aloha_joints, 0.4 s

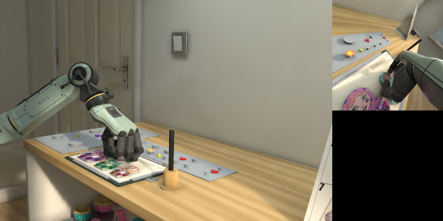R joints 53 21 105 -24 -96 32, 380 -507 814, 0 0 -100, -7 -100 0, 13, tips 22 34 129, 23 78 131, 8 52 85, -13 49 76. Torso joints 525. Camera -414 -1090 1140, 86 48 -18, 49 -87 3
[0.923, 0.369, 1.832, -0.411, -1.676, 0.559, 0.11, 0.022, 0.034, 0.129, 0.023, 0.078, 0.131, 0.008, 0.052, 0.085, -0.013, 0.049, 0.076, 0.525]

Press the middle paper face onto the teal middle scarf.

[0.923, 0.371, 1.834, -0.411, -1.680, 0.557, 0.08, 0.022, 0.036, 0.128, 0.023, 0.076, 0.130, 0.008, 0.052, 0.082, -0.013, 0.050, 0.074, 0.525]
